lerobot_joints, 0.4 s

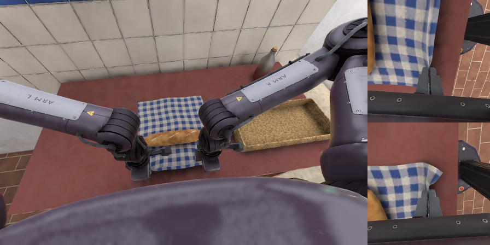R joints 99 31 -118 136 -67 -9 101, 260 -110 38, -5 0 -100, -100 0 5, 2. L joints 102 30 -121 137 -64 -8 102, 259 110 41, -5 -1 -100, -100 -1 5, 2. Torso joints 738. Base. Camera 123 -9 594, 51 -6 -86, -13 -99 0
{"right_j1.pos": 98.9, "right_j2.pos": 31.3, "right_j3.pos": -118.3, "right_j4.pos": 136.4, "right_j5.pos": -67.3, "right_j6.pos": -8.7, "right_j7.pos": 100.7, "right_grip.pos": 2, "left_j1.pos": 102.3, "left_j2.pos": 30.4, "left_j3.pos": -121.2, "left_j4.pos": 137.3, "left_j5.pos": -64.1, "left_j6.pos": -7.6, "left_j7.pos": 101.9, "left_grip.pos": 2, "t1.pos": 738.4, "forward.pos": 0.0, "left.pos": 0.0, "turn_left.pos": 0.0}

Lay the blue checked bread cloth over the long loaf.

{"right_j1.pos": 107.4, "right_j2.pos": 34.6, "right_j3.pos": -112.7, "right_j4.pos": 129.1, "right_j5.pos": -71.1, "right_j6.pos": 12.4, "right_j7.pos": 91.5, "right_grip.pos": 0, "left_j1.pos": 110.9, "left_j2.pos": 34.3, "left_j3.pos": -115.4, "left_j4.pos": 129.3, "left_j5.pos": -68.6, "left_j6.pos": 14.4, "left_j7.pos": 92.9, "left_grip.pos": 0, "t1.pos": 739.2, "forward.pos": 0.0, "left.pos": 0.0, "turn_left.pos": 0.0}
